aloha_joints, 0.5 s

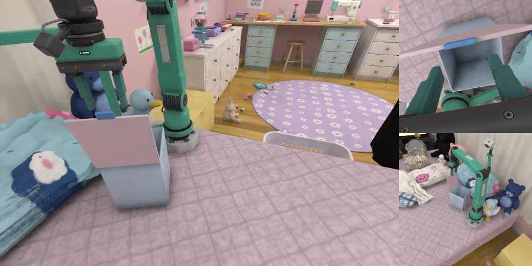R joints 38 0 86 94 -20, 289 -225 392, 0 0 -100, -30 -95 0, 58. Camera 719 -189 583, -75 30 -59, 39 92 -3
[0.661, -0.004, 1.508, 1.635, -0.354, 0.52]

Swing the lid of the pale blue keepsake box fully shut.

[0.648, 0.037, 1.465, 1.637, -0.340, 0.52]
